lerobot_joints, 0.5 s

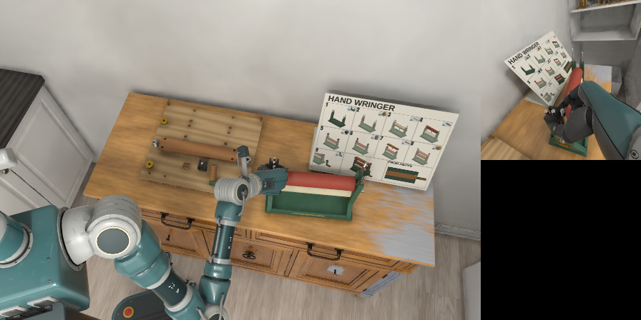R joints -37 15 53 129 3 -67 102, 237 -581 237, 65 -27 -71, -39 -92 0, 13, tips 15 27 124, 15 65 125, 7 45 63, -10 42 56, -22 42 51. Torso joints 882. Base. Camera -254 -348 1256, 47 -12 -88, -29 -96 -2
{"j1.pos": -36.5, "j2.pos": 15.1, "j3.pos": 53.2, "j4.pos": 128.7, "j5.pos": 3.0, "j6.pos": -67.4, "j7.pos": 102.0, "grip.pos": 14, "thumb_x.pos": 15.1, "thumb_y.pos": 26.8, "thumb_z.pos": 124.0, "index_x.pos": 15.0, "index_y.pos": 64.9, "index_z.pos": 125.0, "middle_x.pos": 6.8, "middle_y.pos": 44.9, "middle_z.pos": 62.9, "ring_x.pos": -10.4, "ring_y.pos": 42.0, "ring_z.pos": 56.2, "little_x.pos": -22.0, "little_y.pos": 42.0, "little_z.pos": 51.1, "t1.pos": 882.3, "forward.pos": 0.0, "left.pos": 0.0, "turn_left.pos": 0.0}

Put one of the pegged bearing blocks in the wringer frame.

{"j1.pos": -35.7, "j2.pos": 13.3, "j3.pos": 51.7, "j4.pos": 126.4, "j5.pos": 0.8, "j6.pos": -64.0, "j7.pos": 102.1, "grip.pos": 0, "thumb_x.pos": 17.1, "thumb_y.pos": 47.6, "thumb_z.pos": 117.7, "index_x.pos": 18.0, "index_y.pos": 45.2, "index_z.pos": 117.9, "middle_x.pos": 6.8, "middle_y.pos": 45.0, "middle_z.pos": 62.9, "ring_x.pos": -10.6, "ring_y.pos": 42.2, "ring_z.pos": 56.1, "little_x.pos": -21.6, "little_y.pos": 42.0, "little_z.pos": 50.9, "t1.pos": 882.3, "forward.pos": 0.0, "left.pos": -0.1, "turn_left.pos": 0.0}
